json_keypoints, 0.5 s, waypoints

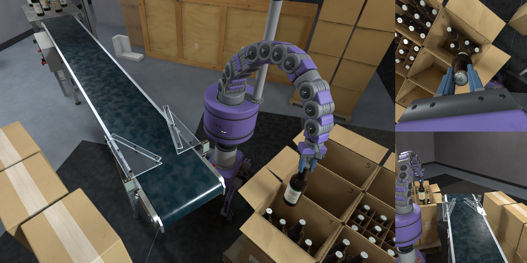R 399 500 1044, 18 9 -98, 45 -89 0, 31. Base. Camera 1191 403 1875, -64 -34 -69, -47 88 0
{"arm": {"points": [377.5, 489.4, 1161.8, 387.2, 523.1, 1044.3, 410.3, 477.7, 1044.2]}, "base": [0.0, 0.0, 0.000]}

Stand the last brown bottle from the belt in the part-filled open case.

{"arm": {"points": [375.5, 488.9, 1056.3, 392.4, 508.8, 938.8, 401.5, 491.0, 938.8]}, "base": [0.0, 0.2, 0.000]}
